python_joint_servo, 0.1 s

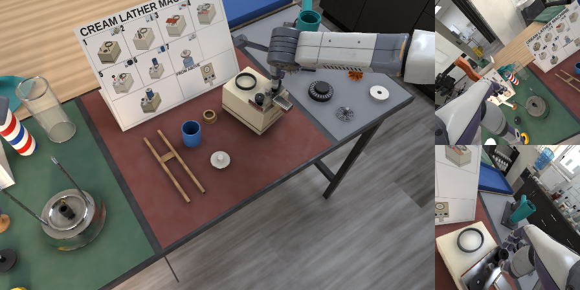R joints 105 44 -122 80 66 -71 95, 668 -393 144, 0 0 -100, 61 -79 0, 25, tips 15 27 124, 24 67 125, 6 67 125, -10 40 66, -21 39 60. L joints 96 47 -57 101 71 -103 46, 564 233 408, 0 0 -100, -100 0 0, 96, tips 15 12 123, 21 -106 124, 4 -106 125, -13 -107 122, -28 -104 102. Torso joints 680. Camera 227 82 794, 45 -29 -84, -54 -84 0
right.servo_j([1.841, 0.777, -2.133, 1.389, 1.154, -1.237, 1.660])
right.gripper.move(0.025)
right.move_thumb(0.015, 0.027, 0.124)
right.move_index(0.024, 0.067, 0.125)
right.move_middle(0.006, 0.067, 0.125)
right.move_ring(-0.010, 0.040, 0.066)
right.move_little(-0.021, 0.039, 0.060)
left.servo_j([1.678, 0.816, -0.997, 1.761, 1.242, -1.789, 0.805])
left.gripper.move(0.096)
left.move_thumb(0.015, 0.012, 0.123)
left.move_index(0.021, -0.106, 0.124)
left.move_middle(0.004, -0.106, 0.125)
left.move_ring(-0.013, -0.107, 0.122)
left.move_little(-0.028, -0.104, 0.102)
torso.move(0.680)

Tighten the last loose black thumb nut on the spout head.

right.servo_j([1.848, 0.830, -2.124, 1.431, 1.127, -1.148, 1.527])
right.move_middle(0.007, 0.067, 0.125)
